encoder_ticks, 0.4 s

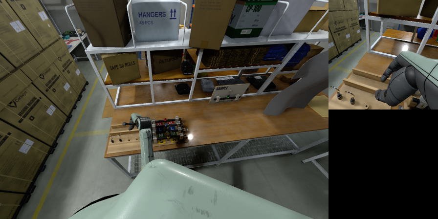R joints 60 10 110 22 -78 17, 462 -414 196, 44 22 -87, 46 -89 0, 14, tips 19 32 149, 20 79 150, 8 53 90, -13 49 80. Torso joints 821. Base. Head -69 49. Camera 58 -73 911, 24 -61 -75, -93 -36 0
2729,2156,3297,2293,1155,2237,14,19,32,149,20,79,150,8,53,90,-13,49,80,821,0,0,2048,1266,2603

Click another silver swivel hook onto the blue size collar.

2604,2127,3233,2230,1278,2309,15,19,32,149,20,79,150,7,52,89,-13,49,80,821,0,0,2048,1266,2602
